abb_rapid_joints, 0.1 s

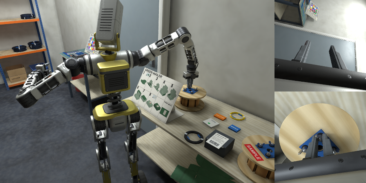R joints 31 127 -96 97 135 -38 127, 61 -634 945, 1 0 -100, -5 -100 0, 13. L joints -52 57 47 120 -26 20 5, 419 394 1128, 91 -41 0, 0 0 100, 50. Torso joints 478. Base. Camera -1119 223 1620, 84 -29 -46, -34 -94 -2
T_ROB_R: MoveAbsJ [31.2,127.4,-96.1,96.6,135.4,-38.1,126.9], vmax, fine, tool0;
T_ROB_R: g_MoveTo 13.2;
T_ROB_L: MoveAbsJ [-52.5,57.1,47.4,119.9,-26.0,19.9,4.7], vmax, fine, tool0;
T_ROB_L: g_MoveTo 49.9;
Set_torso [477.5];
Set_base [0.0,0.0,0.0];

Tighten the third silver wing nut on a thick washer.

T_ROB_R: MoveAbsJ [25.1,127.1,-94.3,96.8,141.0,-35.6,145.6], vmax, fine, tool0;
T_ROB_R: g_MoveTo 0.0;
